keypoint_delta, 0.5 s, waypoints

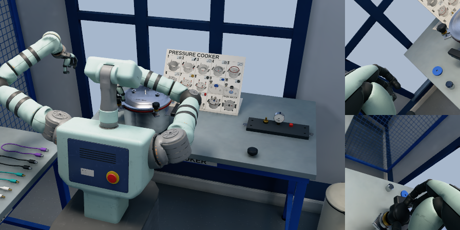R -255 890 1603, 0 100 -1, -57 0 82, 18, tips 13 18 91, 14 60 92, 6 36 56. L -474 783 1679, 0 100 0, -32 0 -95, 28, tips 13 -11 91, 13 -67 92, 6 -37 62. Base. Camera 1924, -1 52 85, 100 1 0

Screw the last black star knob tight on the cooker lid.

R499500499470501512536500490t501503499i501497499m500500497 L499500500t501500500i500500500m500500500
